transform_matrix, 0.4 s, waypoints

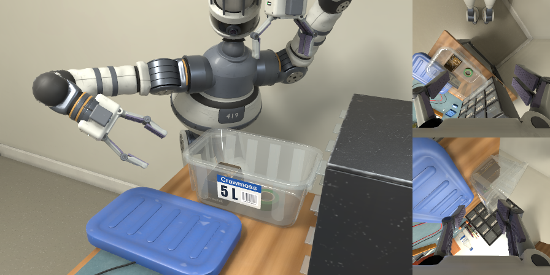R 412 -329 156, 31 78 -55, -40 63 67, 65. L 343 11 313, 0 0 -100, 0 100 0, 120. Camera 1098 -434 511, -85 29 -44, 32 95 0
right matrix: -0.864 -0.398 0.309 0.412 -0.010 0.627 0.779 -0.329 -0.504 0.670 -0.545 0.156; gripper: 0.065
left matrix: -1.000 0.001 0.002 0.343 0.001 1.000 -0.002 0.011 -0.002 -0.002 -1.000 0.313; gripper: 0.120

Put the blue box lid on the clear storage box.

right matrix: -0.898 -0.167 0.407 0.383 0.327 0.364 0.872 -0.434 -0.294 0.916 -0.272 0.099
left matrix: -1.000 0.001 0.002 0.343 0.001 1.000 -0.001 0.011 -0.002 -0.001 -1.000 0.313
